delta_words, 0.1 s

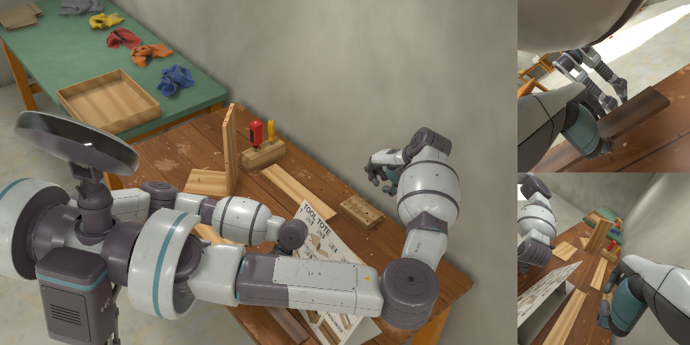R 353 1068 1143, 1 100 -1, -55 1 84, 6, tips 24 39 133, 27 77 135, 9 55 93. L -16 1418 1028, 0 100 1, 80 -1 59, 43, tips 21 -25 153, 29 -88 154, 5 -88 154. Base. Camera 1500, -1 66 75, 100 1 0

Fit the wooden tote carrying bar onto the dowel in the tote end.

R right 0 tipaway 0 open 1t500500500i500500500m500500500 L left 12 up 51 away 18 tipaway 0 close 15t505451482i500532489m501518494 B500500500
